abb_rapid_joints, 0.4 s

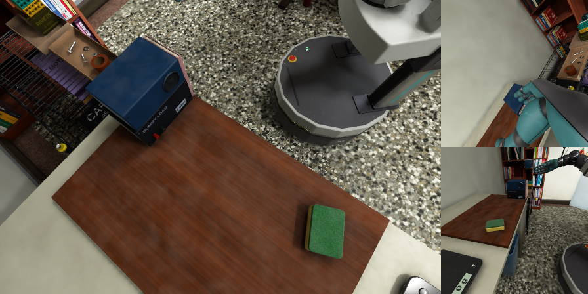R joints -4 112 18 53 -56 44, 641 219 997, 9 98 -16, 97 -12 -21, 86, tips 15 -3 122, 21 97 121, 4 98 123, -12 98 120, -28 97 101. Torso joints 355. Camera 634 647 1260, 3 -34 -94, -99 14 -8
MoveAbsJ [-4.1,111.6,18.4,53.0,-55.9,44.0], vmax, fine, tool0;
g_MoveTo 85.5;
Set_thumb [14.9,-2.7,122.1];
Set_index [21.2,97.5,120.9];
Set_middle [4.0,98.1,122.9];
Set_ring [-12.5,98.0,119.7];
Set_little [-28.4,96.7,101.0];
Set_torso [355.0];

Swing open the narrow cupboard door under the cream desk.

MoveAbsJ [-2.4,103.5,11.1,52.5,-60.5,45.6], vmax, fine, tool0;
g_MoveTo 53.0;
Set_thumb [15.0,13.7,122.1];
Set_index [21.2,79.9,123.5];
Set_middle [4.0,79.8,123.0];
Set_ring [-12.5,80.5,119.7];
Set_little [-28.1,86.2,105.0];
